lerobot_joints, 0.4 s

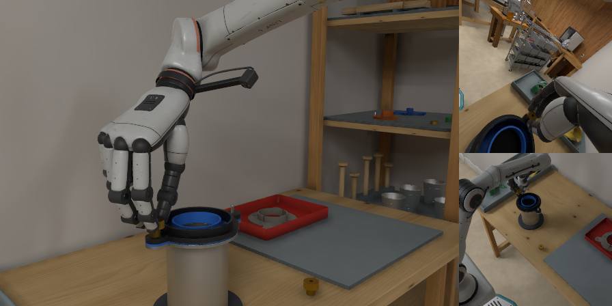R joints -10 29 80 10 97 -137, 596 232 188, -1 3 -100, -31 95 3, 13, tips 20 48 175, 34 84 178, 8 81 177, -14 57 90, -30 57 80. Torso joints 505. Base. Camera 26 574 404, 74 -64 -18, -65 -76 0
{"j1.pos": -9.7, "j2.pos": 28.8, "j3.pos": 79.5, "j4.pos": 9.7, "j5.pos": 96.8, "j6.pos": -137.2, "grip.pos": 10, "thumb_x.pos": 20.0, "thumb_y.pos": 48.0, "thumb_z.pos": 175.4, "index_x.pos": 34.3, "index_y.pos": 84.3, "index_z.pos": 177.6, "middle_x.pos": 8.4, "middle_y.pos": 80.6, "middle_z.pos": 176.6, "ring_x.pos": -13.7, "ring_y.pos": 57.2, "ring_z.pos": 89.6, "little_x.pos": -30.1, "little_y.pos": 56.5, "little_z.pos": 80.4, "t1.pos": 505.5, "forward.pos": 0.0, "left.pos": 0.0, "turn_left.pos": 0.0}

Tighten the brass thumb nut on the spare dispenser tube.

{"j1.pos": -10.3, "j2.pos": 12.6, "j3.pos": 102.7, "j4.pos": 28.5, "j5.pos": 57.9, "j6.pos": -96.7, "grip.pos": 0, "thumb_x.pos": 22.2, "thumb_y.pos": 56.6, "thumb_z.pos": 173.1, "index_x.pos": 32.9, "index_y.pos": 79.3, "index_z.pos": 176.1, "middle_x.pos": 8.7, "middle_y.pos": 77.8, "middle_z.pos": 176.2, "ring_x.pos": -13.7, "ring_y.pos": 58.2, "ring_z.pos": 82.8, "little_x.pos": -29.7, "little_y.pos": 58.2, "little_z.pos": 75.3, "t1.pos": 505.1, "forward.pos": 0.1, "left.pos": -0.1, "turn_left.pos": 0.0}
